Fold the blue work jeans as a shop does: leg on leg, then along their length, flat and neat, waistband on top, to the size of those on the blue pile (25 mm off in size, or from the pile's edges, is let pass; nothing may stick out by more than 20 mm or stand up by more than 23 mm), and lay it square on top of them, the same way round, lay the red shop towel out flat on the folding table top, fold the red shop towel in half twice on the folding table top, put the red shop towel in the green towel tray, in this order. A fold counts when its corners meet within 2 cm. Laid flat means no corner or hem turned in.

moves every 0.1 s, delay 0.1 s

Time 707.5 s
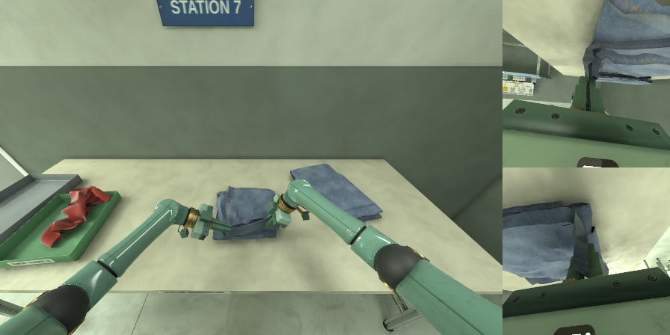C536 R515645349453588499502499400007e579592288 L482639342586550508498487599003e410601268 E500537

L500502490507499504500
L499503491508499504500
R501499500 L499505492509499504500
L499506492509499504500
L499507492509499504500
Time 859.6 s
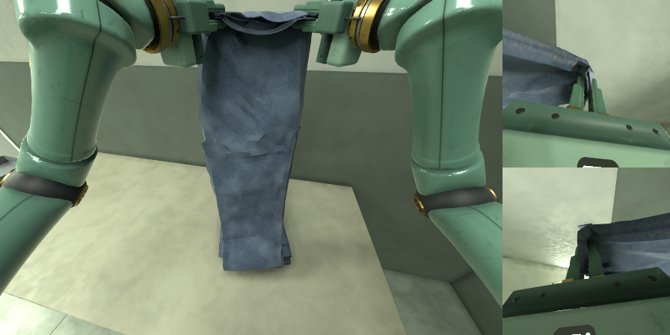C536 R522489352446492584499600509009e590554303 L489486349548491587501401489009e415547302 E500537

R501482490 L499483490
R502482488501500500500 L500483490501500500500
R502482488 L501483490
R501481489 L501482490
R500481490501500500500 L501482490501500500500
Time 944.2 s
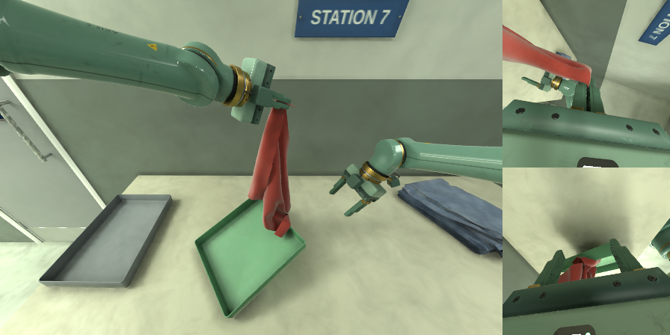C535 R575606349465594505516512402075e621531282 L525526356580533550528406517003e422496289 E500535

R498503493496515496496e504500496 L505515504
R497503492496515496500 L506516502500500501500
R497502492497515496497e503503498 L506515501
R498502492497515496500 L506515501
R497503492496515497496 L504515502500500500500
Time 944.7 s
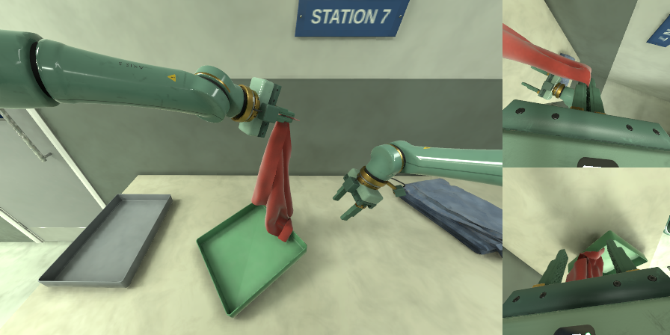C535 R574607345473596508489505401068e622531281 L528534357579534550529406518003e422506295 E500535

R496502493496515497500 L502513502
R495502493496515496497 L502512501500500501500
R495503492496515496500e499501502 L504511501
R495504491497515496497 L504511501499500501500
R495504491497515496500 L503511500
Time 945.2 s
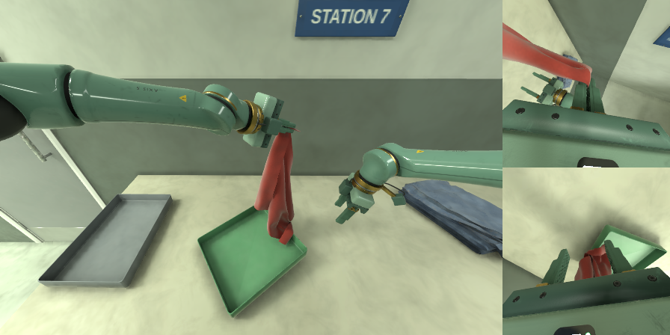C535 R572609341482598507462500408058e621530282 L530542359579535550530406518003e423512299 E500535

R493503492496515497496 L502510500
R492503493496515497500 L501508500500500501500
R491504492496515496497e494503508 L501507500
R491504491496515496500 L501506499
R490503491497515496496e494505507 L501506499e499506502
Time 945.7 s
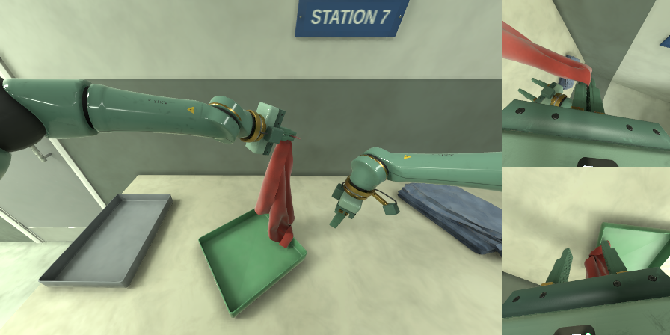C535 R568612337491599505438498422051e618531285 L531548359579537550531407519003e424516300 E500535

R488503492497515497500 L501505499500500501500
R487504492496514497497e496519507 L501503498
R488504492496513497500e501543503 L500501498
R493503493497512497500e503552498 L500501499
hold
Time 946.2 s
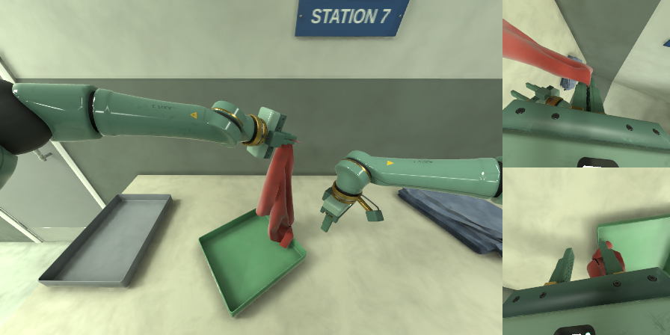C535 R562613333498600500420498441044e617545287 L532550359578538550532407519003e424517300 E500535

L500500499
Re500504499
R500500500500500500500
hold
hold
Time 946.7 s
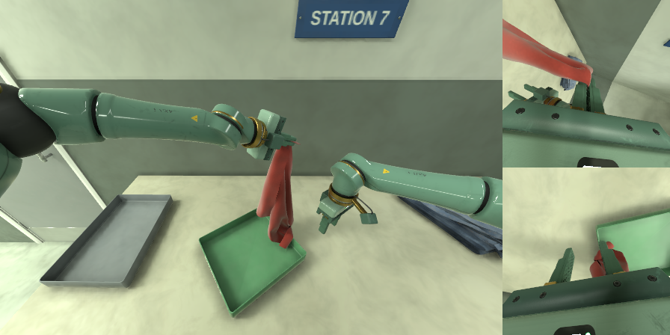C535 R562615333499600499417498444044e617549287 L532551359578538550532407520003e424518301 E500535

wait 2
E500504
E500522
E500546
E500563
E500559
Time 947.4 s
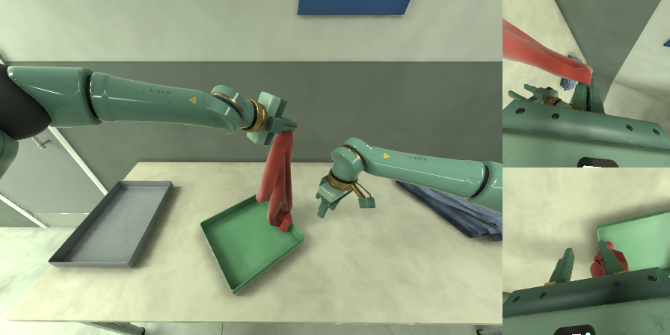C543 R562612335499600499417498444044e617546288 L532548361578538549532407519003e424515303 E500544

hold
hold
hold
hold
hold
hold
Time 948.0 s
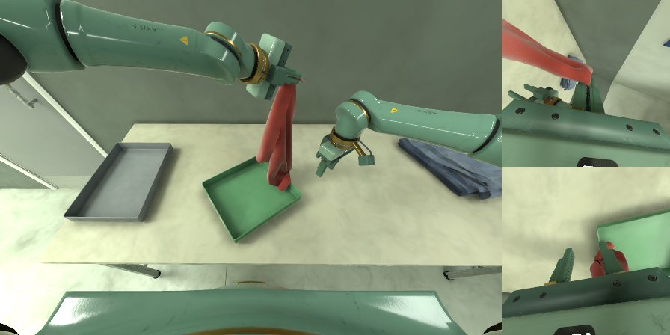C551 R562609336499600499417498444044e617544290 L532545362578538549532407519003e424512304 E500551

hold
R492505505500500500503
R484511510500500500496
R481515511 L499500500499500500500
R484515510e485514511
R485515509501499500500
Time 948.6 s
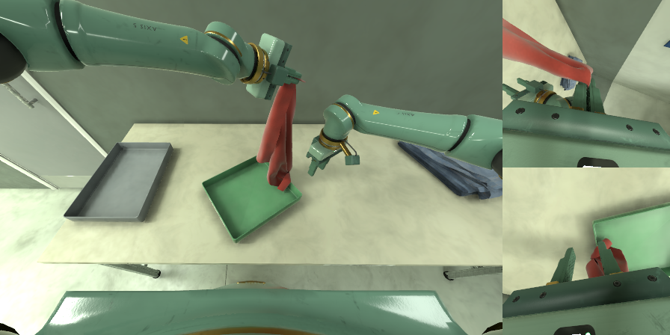C551 R555615341499600499417498444040e611548295 L532545362579538549532408520003e425511304 E500551

R486515508501499500497
R486515508501500500507 L500498499
R487517507e486515506
R489517505
R491517503501499500496
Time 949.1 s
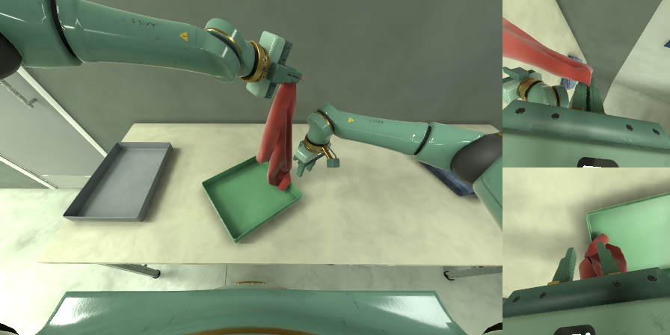C551 R548623345499600499417499444037e603554299 L532545362578538549532408520003e425511304 E500551

R494517501
R496517501
R498519500
R500521500
R501522500
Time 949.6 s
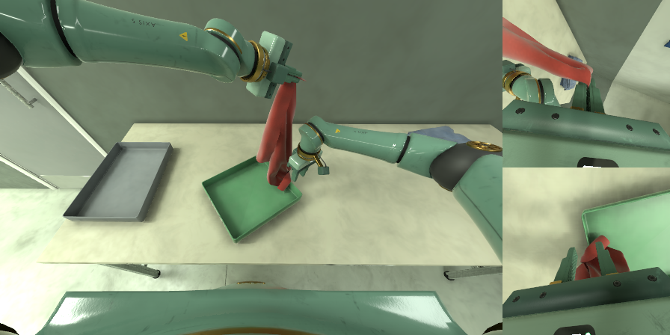C551 R546634345499600500418499443033e599560299 L532545362578538549532408520003e425511304 E500551

R501521502
R500521500
R499521499
R499522499
R500522499
